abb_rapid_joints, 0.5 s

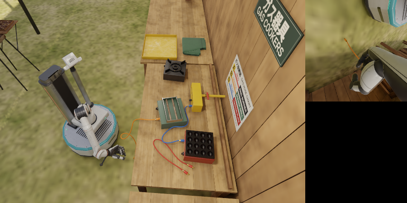R joints 36 36 112 49 66 87, 634 -147 366, 91 28 -32, -42 64 -65, 15, tips 24 41 154, 25 93 156, 9 62 104, -14 57 93, -30 56 84. Torso joints 23. Base. Camera 1243 -628 2212, -30 52 -80, 88 48 -2
MoveAbsJ [35.8,35.5,112.0,49.2,65.8,87.2], vmax, fine, tool0;
g_MoveTo 14.6;
Set_thumb [24.0,41.3,154.0];
Set_index [24.5,92.7,156.2];
Set_middle [8.9,61.7,104.4];
Set_ring [-13.9,57.2,92.8];
Set_little [-30.2,55.6,83.7];
Set_torso [23.0];
Set_base [0.0,0.0,0.0];

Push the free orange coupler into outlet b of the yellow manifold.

MoveAbsJ [35.9,50.4,109.4,56.3,67.5,85.8], vmax, fine, tool0;
g_MoveTo 14.3;
Set_thumb [23.8,41.9,154.0];
Set_index [24.5,91.6,157.0];
Set_middle [8.9,61.7,105.4];
Set_ring [-13.9,57.2,94.0];
Set_little [-30.4,55.6,84.9];
Set_base [0.0,0.1,0.0];
